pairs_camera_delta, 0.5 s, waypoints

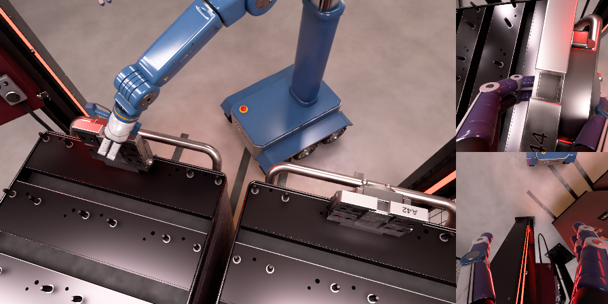R -414 -524 1001, 7 45 89, 48 77 -42, 126, tips 0 -75 146, 12 74 147, -12 74 147. L -302 -7 813, -49 54 68, 14 -72 68, 62, tips 0 79 136, 12 0 131, -12 -1 130. Camera 815, -6 -45 -89

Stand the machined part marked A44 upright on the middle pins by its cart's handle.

R: position x=+2 y=-2 z=-1 | L: position x=+2 y=-1 z=-4 rotation rx=-0.2 ry=-0.6 rz=+0.1 grip=+64 thumb thumb_x=+0 thumb_y=+21 thumb_z=-9 index index_x=+0 index_y=-101 index_z=-1 middle middle_x=+0 middle_y=-93 middle_z=+4
